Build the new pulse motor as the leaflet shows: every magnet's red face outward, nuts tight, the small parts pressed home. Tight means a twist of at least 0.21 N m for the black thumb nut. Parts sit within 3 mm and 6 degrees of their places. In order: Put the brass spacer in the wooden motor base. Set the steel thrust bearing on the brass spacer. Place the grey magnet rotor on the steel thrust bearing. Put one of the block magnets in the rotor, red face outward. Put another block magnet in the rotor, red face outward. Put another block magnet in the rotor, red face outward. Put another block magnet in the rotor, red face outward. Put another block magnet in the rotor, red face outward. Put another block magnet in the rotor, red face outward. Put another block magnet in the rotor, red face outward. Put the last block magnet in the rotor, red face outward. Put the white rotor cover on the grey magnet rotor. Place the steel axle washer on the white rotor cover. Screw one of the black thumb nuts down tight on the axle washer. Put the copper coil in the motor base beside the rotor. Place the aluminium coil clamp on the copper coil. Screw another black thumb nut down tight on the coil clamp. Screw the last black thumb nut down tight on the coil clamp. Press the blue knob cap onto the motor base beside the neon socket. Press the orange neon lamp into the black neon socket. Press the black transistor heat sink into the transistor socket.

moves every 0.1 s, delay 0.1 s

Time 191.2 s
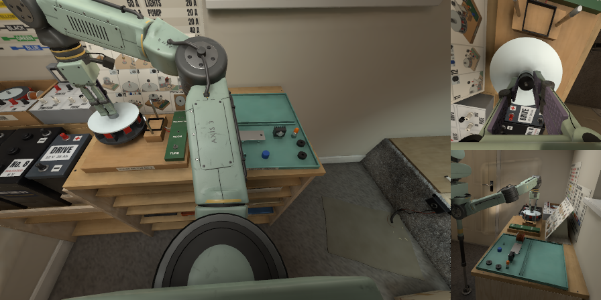C552 R406576353500600500517500402027e490536326 E497552

R501499500500541500500
R501499500500537500500e500502501
R501499500500537500500
R500500500500490500500e500497499
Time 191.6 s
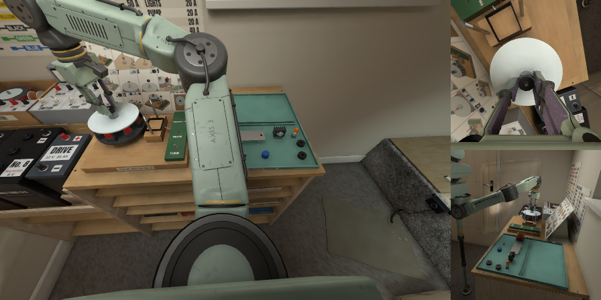C552 R406576353500600500459500409027e490534326 E497552

hold
hold
hold
hold
R499500501500511500500
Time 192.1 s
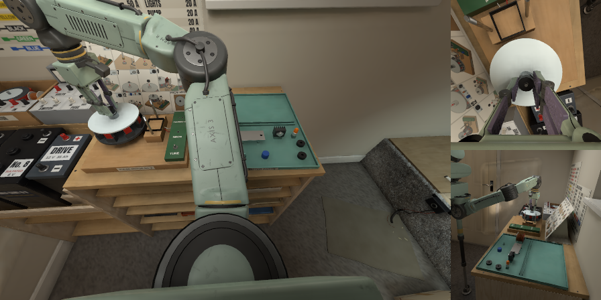C552 R406576353500600500473500404027e490534325 E497552

R499500501500522500500e499506502
R499500501500527500500
R499500501500528501500
R499500501501522501500
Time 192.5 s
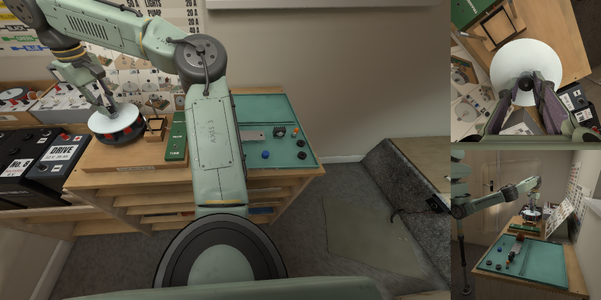C552 R406576353501600500450500413027e489535326 E497552

R499500502501515501500
R499500502500512500500
R499500502500512500500
R499500502501512500500
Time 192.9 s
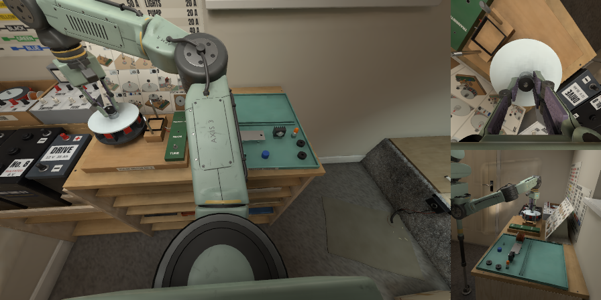C552 R406576353500600500431500427027e490535326 E497552

R500500500500498500500
hold
hold
hold
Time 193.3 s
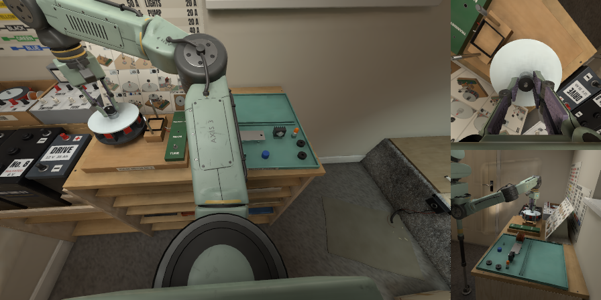C552 R406576353501600499429500430027e490535326 E497552

hold
R500500500500510500500
R500500500500522500500e500494497
R500500500500529500500
R500500500500498500500
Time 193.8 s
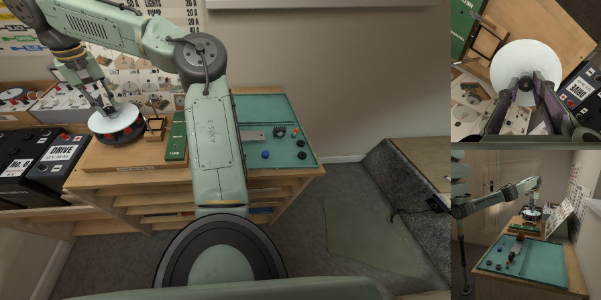C552 R406576353500600499420500440027e490534325 E497552

hold
hold
hold
hold
R500500500500510500500
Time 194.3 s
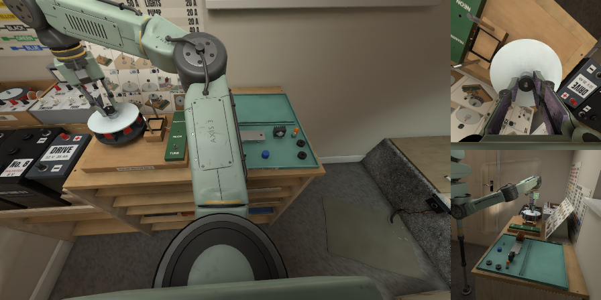C552 R406576353500600499420500440027e490534326 E497552

R500500500500522500500
R500500500500528500500e500501501
R500500500500499500500e500500500
hold
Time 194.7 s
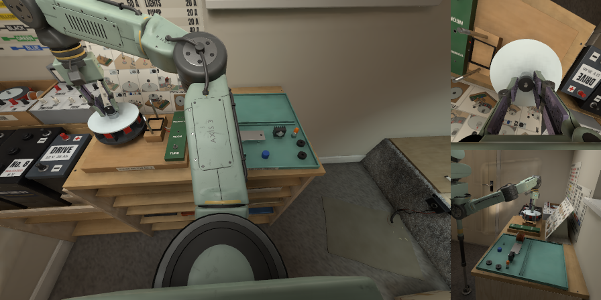C552 R406576353500600499408500460028e490535326 E497552

hold
hold
hold
R500500500500511500500
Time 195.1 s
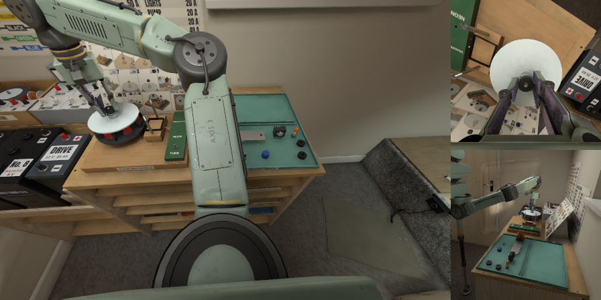C552 R406576353500600499413500451027e490534325 E497552

R500500500500523500500
R500500500500530500500e500502501
R500500500500490500500e500501500
hold
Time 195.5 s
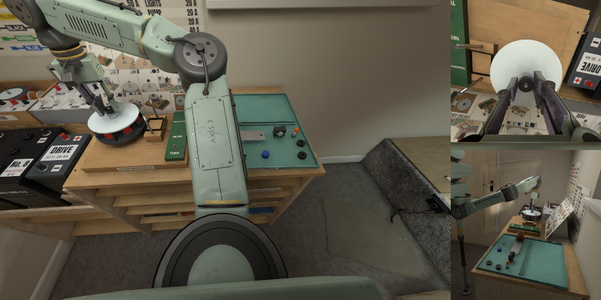C552 R406576353500600499404500472029e490534326 E497552

hold
R500500500500500500500
hold
R500500500500504500500
R500500500500512500500
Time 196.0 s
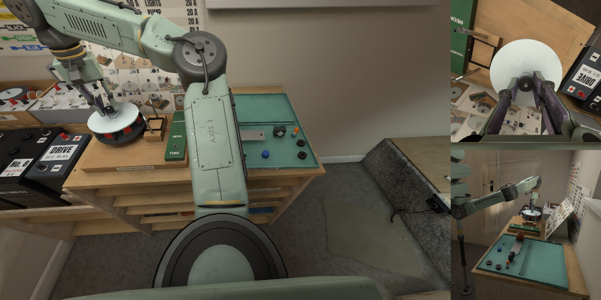C552 R406576353500600499411500455027e490534325 E497552

R500500500500519500500
R500500500500498500500
hold
hold
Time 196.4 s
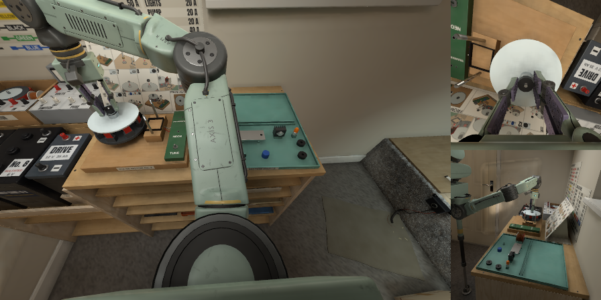C552 R406576353500600499408500460028e490534325 E497552

hold
hold
R500500500500510500500e500495498
R500500500500521500500
R500500500500528500500e500503501
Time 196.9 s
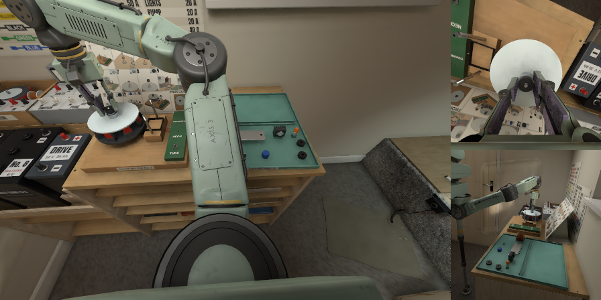C552 R406576353500600499407500463028e490534325 E497552

R500500500500494500500e500501500
hold
hold
hold
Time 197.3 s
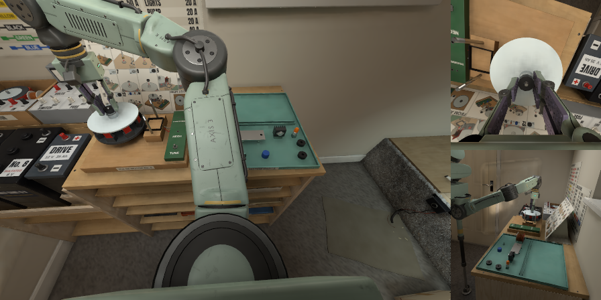C552 R406576353500600499405500469027e490533325 E497552

hold
R500500498500510499500
R500500498499521499500e498506503
R500500497499526500500
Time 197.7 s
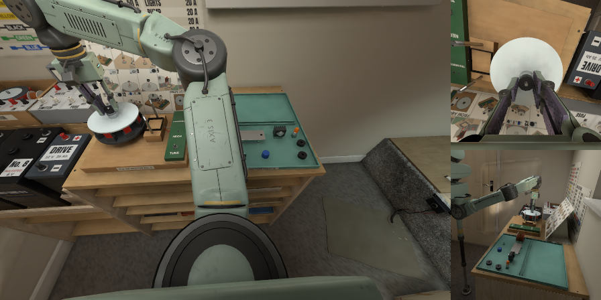C552 R406576353500600500402500478027e490533325 E497552

R500500498499525500500
R500500498500517500500
hold
hold
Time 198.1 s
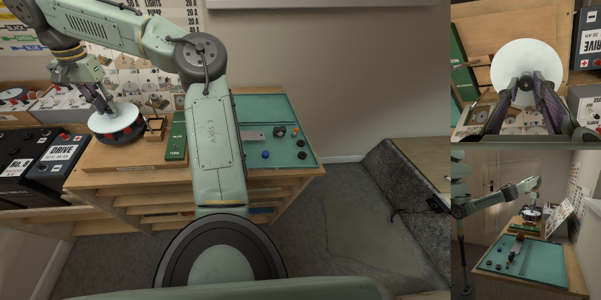C552 R406576353500600500400500506027e490534325 E497552

R500500499
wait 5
R500500499499512500500
R500500499499521500500
R500500499500516500500
